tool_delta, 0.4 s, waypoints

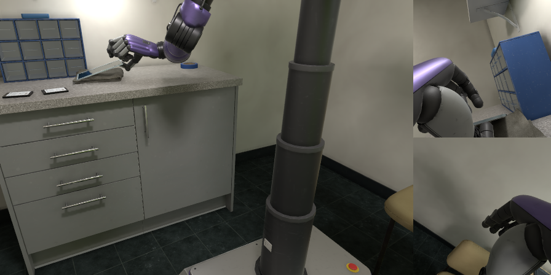R 847 -97 1242, 0 100 0, 89 0 46, 168, tips 26 -19 216, 37 182 218, 7 183 219, -22 184 213, -49 181 180. L -487 232 1593, -80 60 5, 57 73 37, 21, tips 29 -49 195, 29 -116 198, 11 -76 130, -17 -71 115, -38 -68 104. Camera 1231, 0 39 92, 100 0 0

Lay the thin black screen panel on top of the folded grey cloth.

R500500500t500500500m500500500 L495516509492499498499t499500500i500500500m500500500r500500500l501500500
